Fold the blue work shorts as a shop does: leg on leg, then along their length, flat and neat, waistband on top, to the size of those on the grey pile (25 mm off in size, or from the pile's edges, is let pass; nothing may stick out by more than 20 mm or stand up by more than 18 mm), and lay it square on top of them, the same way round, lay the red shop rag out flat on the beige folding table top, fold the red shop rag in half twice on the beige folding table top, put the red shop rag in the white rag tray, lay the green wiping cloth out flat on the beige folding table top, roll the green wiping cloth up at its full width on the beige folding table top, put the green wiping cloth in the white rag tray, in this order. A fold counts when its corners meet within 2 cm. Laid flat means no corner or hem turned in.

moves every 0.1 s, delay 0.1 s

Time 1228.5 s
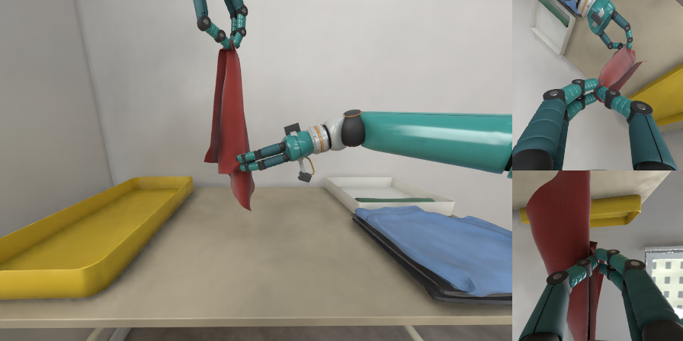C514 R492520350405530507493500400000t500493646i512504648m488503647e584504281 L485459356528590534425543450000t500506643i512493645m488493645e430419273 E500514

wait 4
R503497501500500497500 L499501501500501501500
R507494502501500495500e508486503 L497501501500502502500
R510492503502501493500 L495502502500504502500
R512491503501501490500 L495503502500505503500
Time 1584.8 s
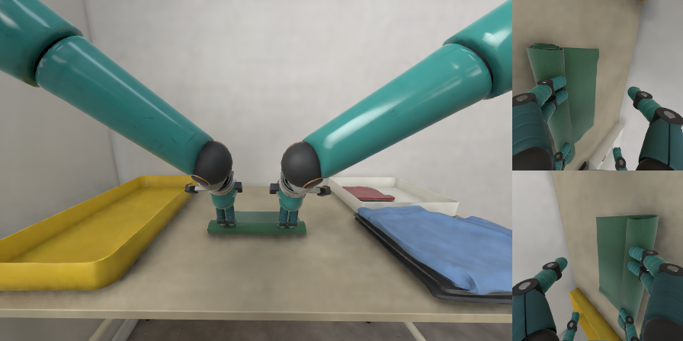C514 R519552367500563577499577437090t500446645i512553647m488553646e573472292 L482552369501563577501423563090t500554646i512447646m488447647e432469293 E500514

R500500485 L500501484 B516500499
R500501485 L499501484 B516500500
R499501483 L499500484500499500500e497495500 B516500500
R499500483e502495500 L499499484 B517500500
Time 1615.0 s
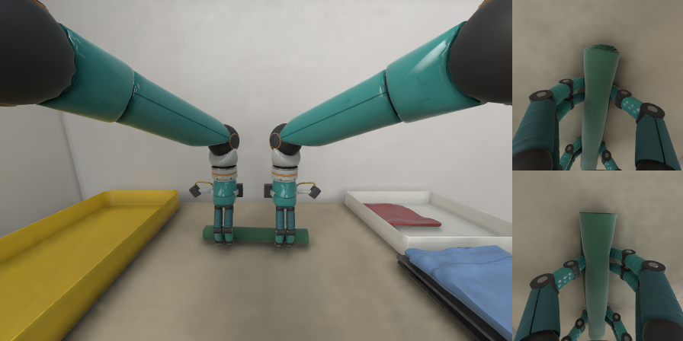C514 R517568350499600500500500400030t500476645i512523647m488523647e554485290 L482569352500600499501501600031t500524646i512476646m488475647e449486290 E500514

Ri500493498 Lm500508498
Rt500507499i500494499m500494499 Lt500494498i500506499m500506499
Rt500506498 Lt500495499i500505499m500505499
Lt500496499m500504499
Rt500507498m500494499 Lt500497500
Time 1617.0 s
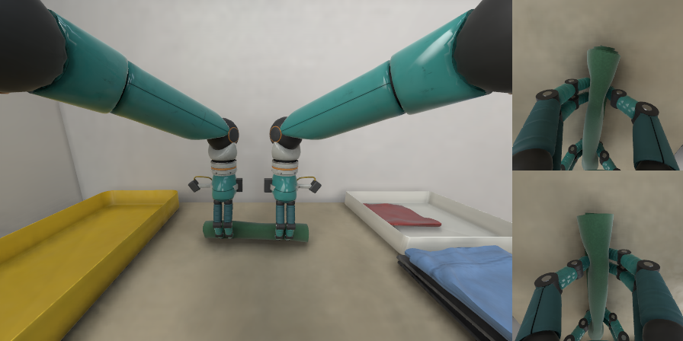C514 R517564350499600500500500400019t500482646i512517647m488517646e556483291 L482565352500600500501500600016t500516646i512483647m488483647e447483291 E500514

R499487501t500501500 L500487499
R500485501 L500485499
R501484501 L501483499
R501484502 L501483498e496485501
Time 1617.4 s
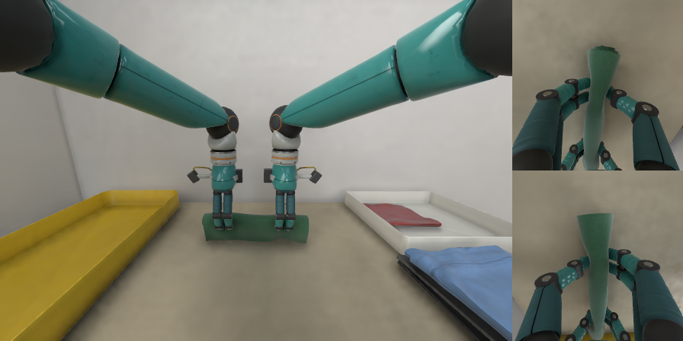C514 R516558350499600500500500400019t500481646i512517647m488517646e557480291 L482559352500600500501500600016t500516646i512483647m488483647e445479291 E500514

R500483501 L500484498
R500483499e504486501 L499484498
R501484499 L499484498
R500483500 L500482499
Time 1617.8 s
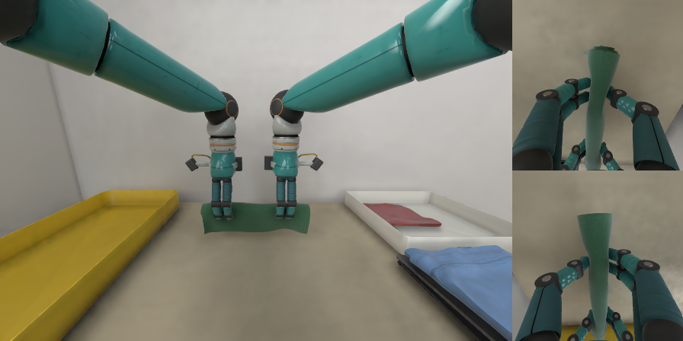C514 R517551351499600500500500400019t500481646i512517647m488517646e558474291 L482551351500600500501500600016t500516646i512483647m488483647e442473292 E500514

R500482501 L500481499
R500482500 L500481498
R500484499 L500484498
R500487500 L500487499
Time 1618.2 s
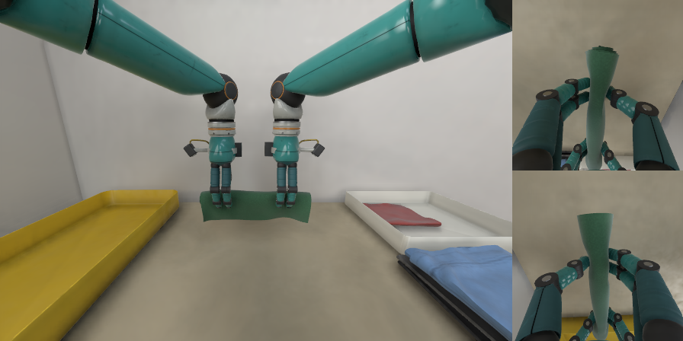C514 R517543351499600500500500400019t500481646i512517647m488517646e560470291 L482543351500600500501500600016t500516646i512483647m488483647e440467292 E500514

R500492500 L500491499
hold
L500500500
hold
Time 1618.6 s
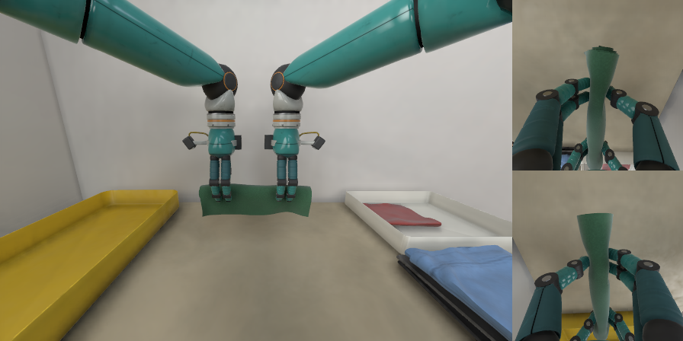C514 R517540351499600500500500400019t500481646i512517647m488517646e560468291 L482540350500600500501500600016t500516646i512483647m488483647e439465292 E500514

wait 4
B500499500
B500496500
B500493500
B500489500
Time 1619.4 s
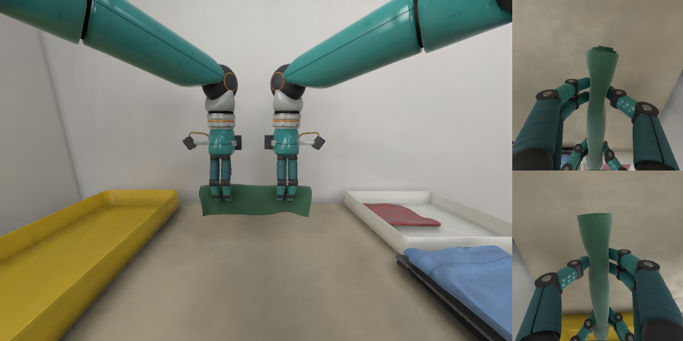C514 R517540351499600500500500400019t500481646i512517647m488517646e561468291 L483540350500600499501501600016t500516646i512483647m488483647e439465292 E500514

B500486500
B500483500
B500479500
B500476500
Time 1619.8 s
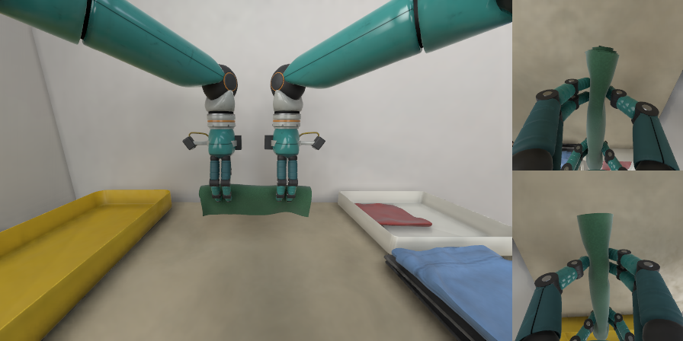C514 R518537354499600500500500400019t500481646i512517647m488517646e561465294 L484537353500600499501501600016t500516646i512483647m488483647e439462295 E500514

B500474500
B500471500
B500469500
B500467500
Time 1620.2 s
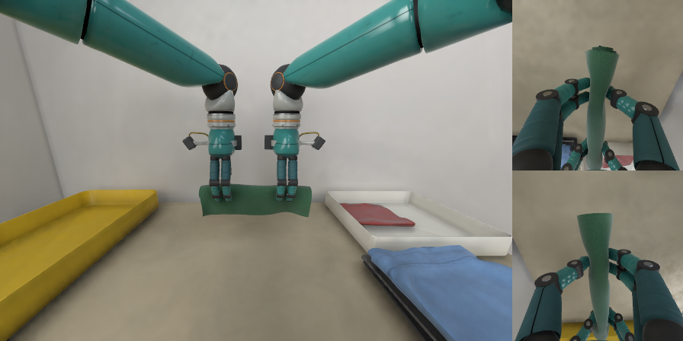C514 R515539351499600500499500400019t500481646i512517647m488517646e558466291 L481539351500600499501501600016t500516646i512483647m488483646e436464292 E500514

B500465500
B500464500
B500463500
B500463500
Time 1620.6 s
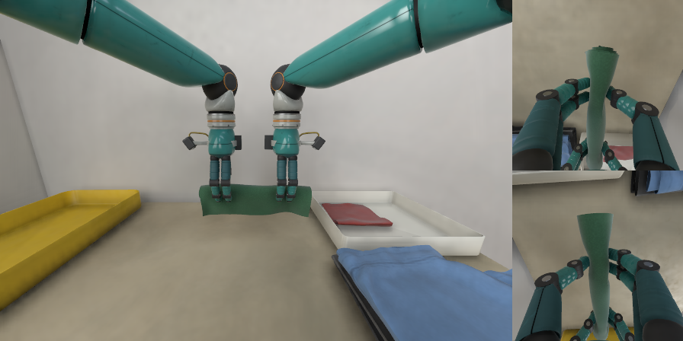C515 R519539352499600500500500400019t500481646i512517647m488517646e561467293 L485539351500600499501501600016t500516646i512483647m488483647e440465292 E500514

B500462500
B500462500
B500462500
B500463500
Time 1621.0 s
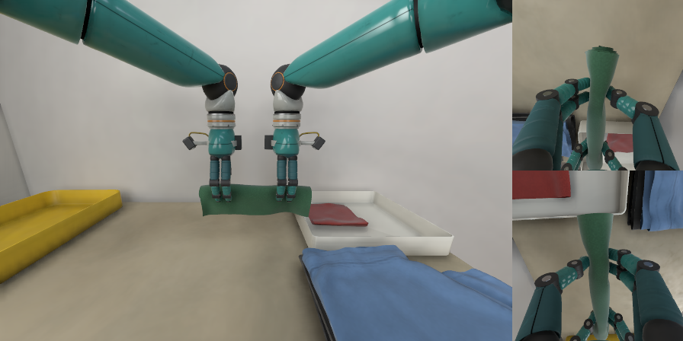C514 R518540351499600500500500400019t500481646i512517647m488517646e559467291 L483540350500600499501501600016t500516646i512483647m488483646e438465292 E500514

B500464500
B499465500
B499467500
R500499499 B500469500
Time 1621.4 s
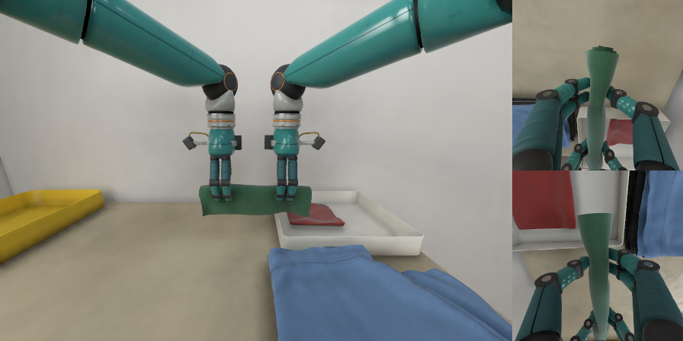C514 R519539351499600500500500400019t500481646i512517647m488517646e561466292 L484539351500600499501501600016t500516646i512483647m488483646e439464292 E500514

B500471500
B500473500
B500476500
R500500500 B500479500
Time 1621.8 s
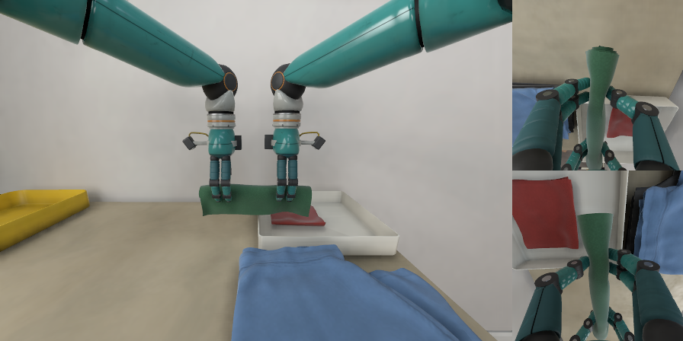C515 R517539351499600500500500400019t500481646i512517647m488517646e560467292 L483540351500600499501501600016t500516646i512483647m488483647e438465292 E500514

B500482500
B500485500
B500489500
B500493500
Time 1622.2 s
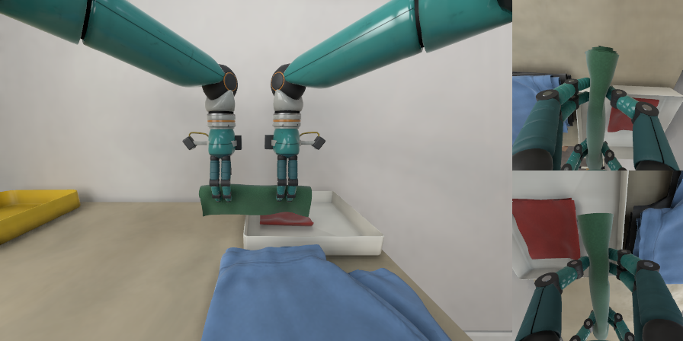C514 R516538352499600500500500400019t500481646i512517647m488517646e559466292 L481538351500600499501501600016t500516646i512483647m488483647e437463292 E500514

B500496500
hold
hold
hold
R500500498 L500500498 B501500500
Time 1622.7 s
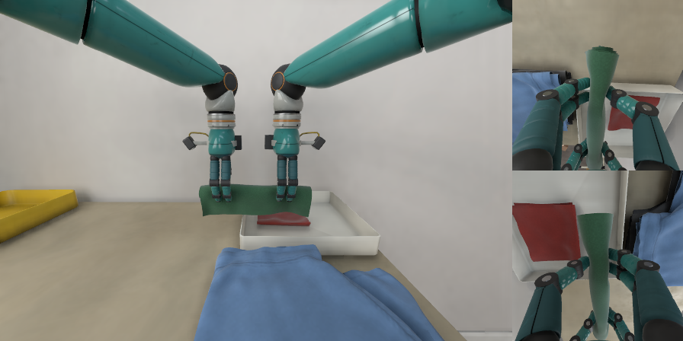C514 R516541352499600500500500400019t500481646i512517647m488517646e560469293 L481541351500600499501501600016t500516646i512483647m488483646e438466293 E500514

R500500496 L500500496 B504500500
R500500494 L500500494 B507500500
R500501492 L499500493 B509499500
R500500490 L499500490 B511499500
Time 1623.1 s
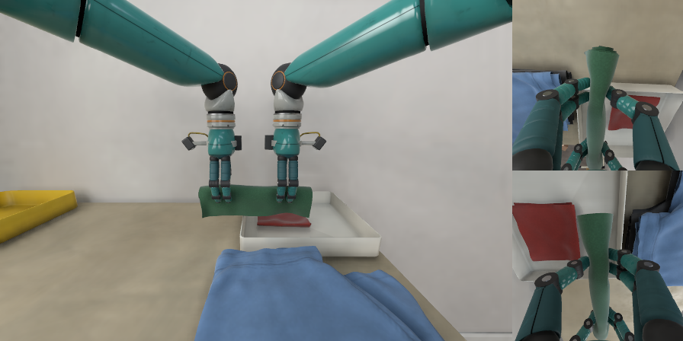C514 R516541351499600500500500400019t500481646i512517647m488517646e562468293 L482541350500600500501500600016t500516646i512483647m488483646e437466293 E500514

R500499488 L500500487 B512500499
R499500487 L500500487 B514500499
R499500486 L499500486 B514500500
R500500487 L499500487 B514500500
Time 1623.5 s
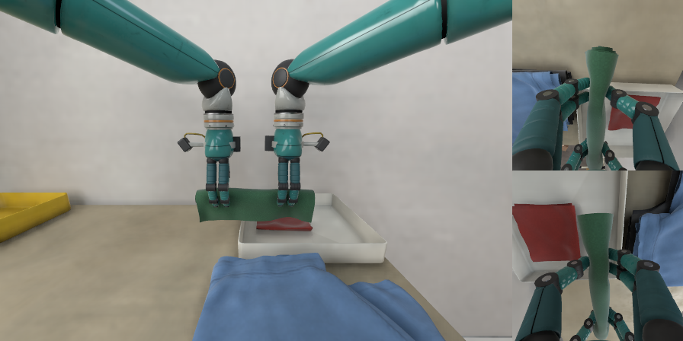C514 R513541345499600500500500400019t500481646i512517647m488517646e564466292 L479541345500600500501500600016t500516646i512483647m488483646e429463292 E500514

R500500487 L500500486 B514500499
R499500487 L500499487 B513500499
R500500489 L499500489e495493498 B512500500
R500500490 L499500490 B510500500
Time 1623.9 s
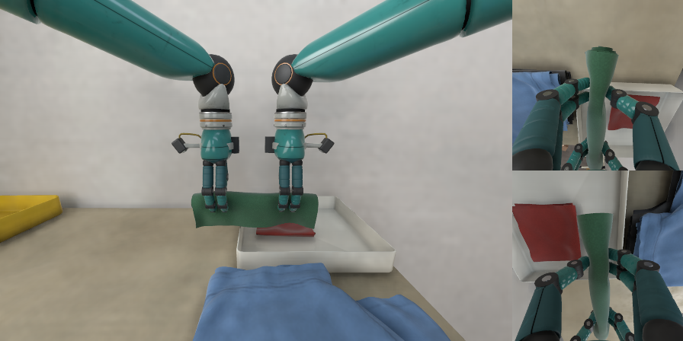C514 R515538337499600500500500400019t500481646i512517647m488517646e570461290 L481538337500600500501500600016t500516646i512483647m488483646e427458289 E500514

R500499493 L500499492 B507500500
R500500495e501496500 L500500495 B504500500
hold
hold
